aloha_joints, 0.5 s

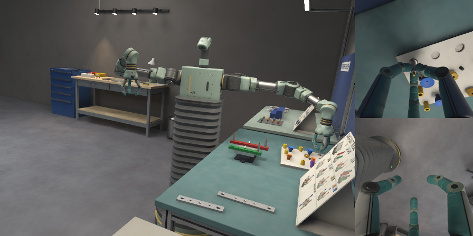R joints 128 88 -101 129 -127 142 -102, 283 -420 270, 0 0 -100, 1 -100 0, 63, tips 0 -39 147, 34 20 147, -34 20 147. L joints 89 97 -109 62 -106 86 -60, 218 766 54, 0 0 -100, 100 3 0, 8, tips 0 12 146, 11 -6 145, -10 -5 145. Torso joints 405. Base. Camera 1835 252 513, -95 -21 -23, -24 97 7
[1.561, 1.701, -1.907, 1.087, -1.845, 1.506, -1.045, 0.05, 0.000, 0.012, 0.146, 0.011, -0.006, 0.145, -0.010, -0.005, 0.145, 2.235, 1.534, -1.755, 2.251, -2.210, 2.485, -1.779, 0.44, 0.000, -0.039, 0.147, 0.034, 0.020, 0.147, -0.034, 0.020, 0.147, 0.405, 0.000, 0.000, 0.000]

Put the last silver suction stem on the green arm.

[1.587, 1.734, -1.703, 1.189, -2.078, 1.763, -1.061, 0.00, 0.000, -0.004, 0.137, -0.010, 0.005, 0.132, 0.010, 0.006, 0.132, 2.234, 1.535, -1.756, 2.252, -2.209, 2.482, -1.777, 0.44, 0.000, -0.040, 0.147, 0.034, 0.020, 0.147, -0.034, 0.019, 0.147, 0.406, 0.000, 0.000, 0.000]
